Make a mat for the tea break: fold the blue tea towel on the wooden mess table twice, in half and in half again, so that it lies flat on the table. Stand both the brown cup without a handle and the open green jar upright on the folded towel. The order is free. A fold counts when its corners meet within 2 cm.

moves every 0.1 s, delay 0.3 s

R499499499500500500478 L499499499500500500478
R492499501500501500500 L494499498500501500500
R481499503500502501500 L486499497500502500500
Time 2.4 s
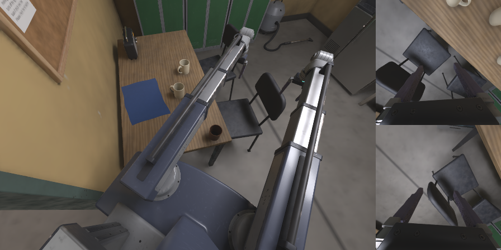C561 R641675392500600500414500551080e628612370 L568675435500600500414500551080e555612413

R466498506500503501500 L475499495500503500500
R453498508499505502500 L465499493500505500500
R443498510499506502500 L458499491500506500500
R441498510499506502500 L457499491500506500500
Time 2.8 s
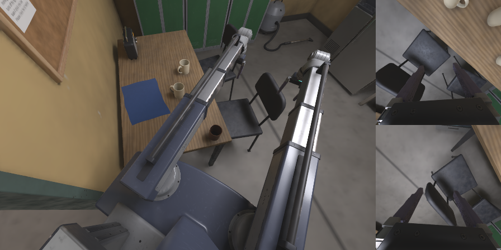C561 R636675392499600500415499552080e626612371 L565675434500600500415500553071e553612413

R442498510499506502500 L457499491500506500500
R443498510499506503500 L458499491500506500500
R442498511499506503500 L457499491500506500500
R442498511499506503500 L457499491500506500500
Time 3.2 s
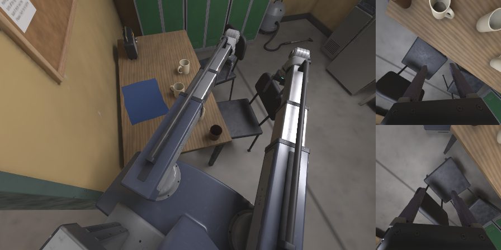C561 R614675397497600498419498559063e609612374 L549675431500600500419500559058e539612409

R442498511499506502500 L457499491500506500500
R443498510499506502500 L457499492500506501500
R442498510499506502500 L458499492500506501500
R442498511499506503500 L458499491500505500500
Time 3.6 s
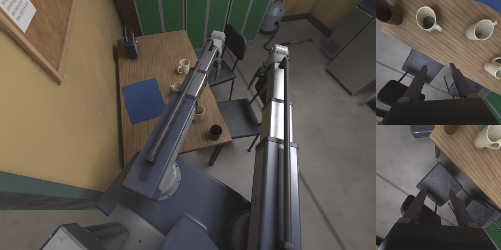C561 R591675401493600497425497566058e591612378 L531675428501600500425501566058e524612405

R442498511499506503500 L458499491500505500500
R443498511499506502500 L457499491501506500500
R443498510499505502500 L457499491501506501500
R443498510499505503500 L458499491500506501500
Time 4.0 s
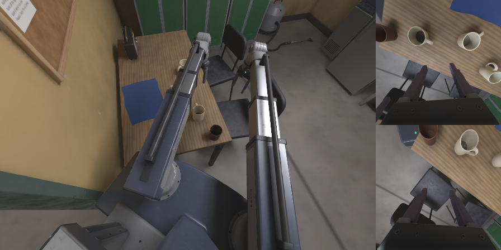C561 R568675406490599496431496572058e572612383 L514675425501600500430501571058e509612401

R442498510498506503500 L458499491500506501500
R442498511498506502500 L458499491500506500500
R442498511499506502500 L457499491500506500500
R443498510499506502500 L458499491500506500500
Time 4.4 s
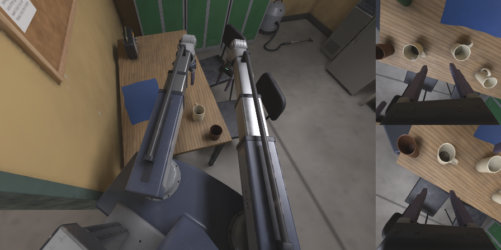C561 R545675410487599495436496577058e554612387 L497675421500600500436500577058e495612397

R443498510498506503500 L458499491500506501500
R443498511498506503500 L459499492500506501500
R442498511498506503500 L458499492500506501500
R443498510499506502500 L458499491500506500500
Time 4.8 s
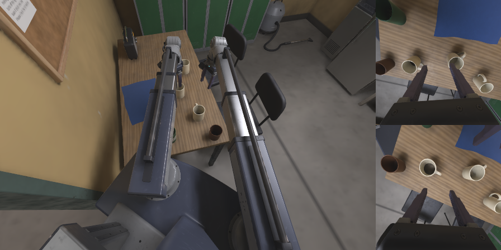C561 R521674415485599494443496582058e535612393 L480675418501600500443500582058e480612393

R443497510499506502500 L458498491500506500500
R443497511498506502500 L458498491500506500500
R443497511498506502500 L458498491500506501500
R443498511498506502500 L458499491500505501500
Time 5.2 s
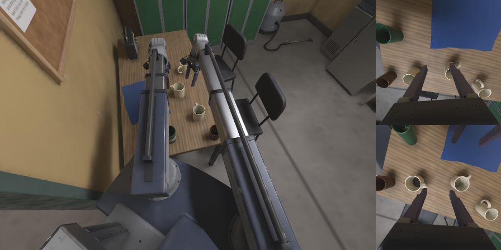C561 R498674419481598493451497587058e517613398 L463675415501600500450500587058e467613390

R442497510498505503500 L458499491500506501500
R443497510498505503500 L458499491500506500500
R451497509499505502500 L463499492500505500500
R461498507499504501500 L471498494500504501500
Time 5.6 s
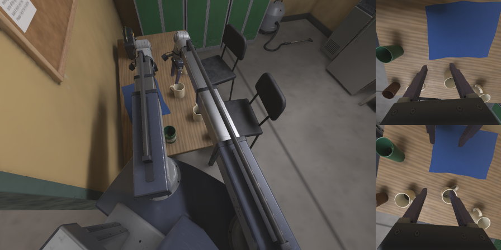C561 R475674424479597491458499591058e498612404 L446675412500600500458500591058e453612387

R476498504499503501500 L483498496
R490498501 L493498498
R499498500
L501498499
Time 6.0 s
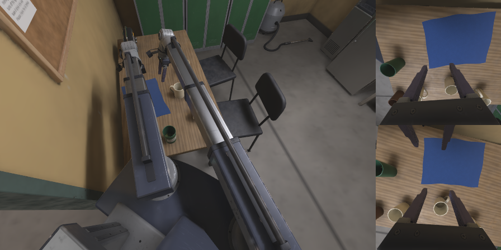C561 R456673427476597491464500593058e482612409 L432675409500600500464500593058e440612385

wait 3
R502498499
hold
R502498499
hold
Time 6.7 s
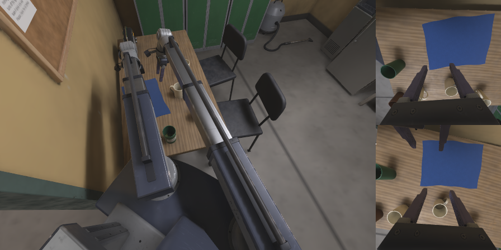C561 R455673427475596490465500593058e479612410 L431675409500600500464500593058e439612385

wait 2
R501500499 L500500499
R501504499e499506500 L500504499e499506500
R501510499e499511500 L501510499e499511500
R500516500e499518500 L501516500e499518500
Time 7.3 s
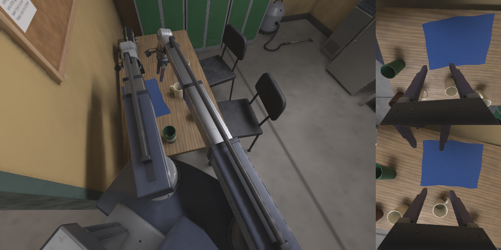C561 R455673427475596490465500593058e480612410 L431675409500600500464500593058e439612385

R500522500e498521500 L501522500e499521500
R501526500e497524500 L501526500e499524500
R501529499e497524499 L501529499e499524500
R501529499e497524499 L501529499e499524500
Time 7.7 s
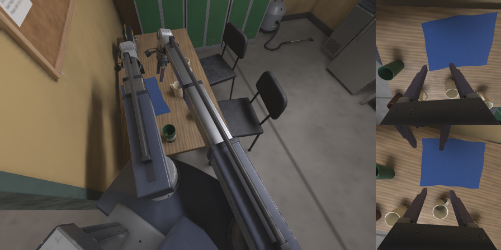C561 R455673427475596490465500593058e480611410 L431675409500600500464500593058e439611385

R500527499e498524500 L500528499e499524500
R500528499e499524500 L500529500e499524500
R501528499e499524500 L501529500e499524500
R501528499e499524500 L501528499e499524500
